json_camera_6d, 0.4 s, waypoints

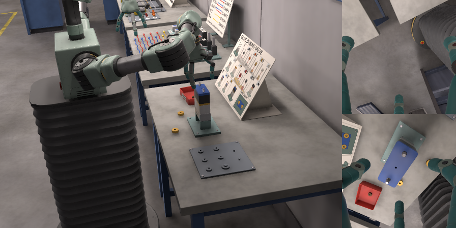R 111 -143 1672, 17 87 47, -97 23 -7, 100, tips 0 -58 146, 50 29 147, -50 30 147. L -192 -427 2057, 7 89 45, 25 42 -87, 142, tips 0 82 147, 71 -41 147, -71 -41 147. Base. Camera 864, -7 -89 -45
{"right": {"position": [0.111, -0.143, 1.672], "rotation": [0.166, 0.443, -0.881, -0.971, 0.231, -0.067], "gripper": 0.100, "thumb": [0.000, -0.058, 0.146], "index": [0.050, 0.029, 0.147], "middle": [-0.050, 0.030, 0.147]}, "left": {"position": [-0.192, -0.427, 2.057], "rotation": [0.965, -0.179, 0.194, 0.253, 0.421, -0.871], "gripper": 0.142, "thumb": [0.000, 0.082, 0.147], "index": [0.071, -0.041, 0.147], "middle": [-0.071, -0.041, 0.147]}, "base": [0.000, 0.000, 0.000]}

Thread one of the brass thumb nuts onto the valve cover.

{"right": {"position": [0.110, -0.151, 1.666], "rotation": [0.165, 0.442, -0.882, -0.971, 0.230, -0.067], "gripper": 0.098, "thumb": [0.000, -0.057, 0.146], "index": [0.050, 0.029, 0.146], "middle": [-0.049, 0.028, 0.147]}, "left": {"position": [-0.192, -0.427, 2.057], "rotation": [0.965, -0.178, 0.194, 0.253, 0.421, -0.871], "gripper": 0.142, "thumb": [0.000, 0.082, 0.147], "index": [0.071, -0.041, 0.147], "middle": [-0.071, -0.041, 0.147]}, "base": [0.000, 0.000, 0.000]}
